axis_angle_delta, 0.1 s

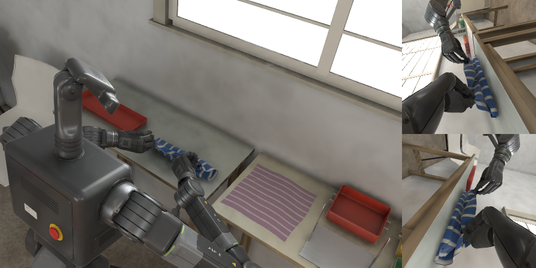R 448 -104 844, 90 2 -43, 4 99 14, 0, tips 15 41 124, 23 49 125, 3 48 126, -13 47 122, -28 49 109. L 438 88 849, 90 -5 -43, -3 99 -17, 0, tips 14 -42 125, 22 -51 126, 4 -51 126, -12 -47 122, -28 -49 109. Base. Camera -319 -608 1757, 65 41 -64, 58 -81 7

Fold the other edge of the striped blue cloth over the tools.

right position: -0.5 -0.1 -1.0; rotation: -0.43 -0.90 -0.01 0.4; gripper: 0.1; thumb: 0.3 2.1 -0.9; index: -0.3 -1.2 -0.5; middle: 0.1 -0.7 -0.4; ring: 0.0 0.0 0.0; little: 0.0 0.0 0.0
left position: -0.6 -0.1 -1.1; rotation: -0.24 -0.97 -0.02 0.3; thumb: 0.5 -3.0 -1.5; index: -0.3 1.8 -0.8; middle: 0.1 0.9 -0.5; ring: 0.0 -0.1 0.0; little: 0.0 0.0 0.0
base: 0.0 0.0 0.0
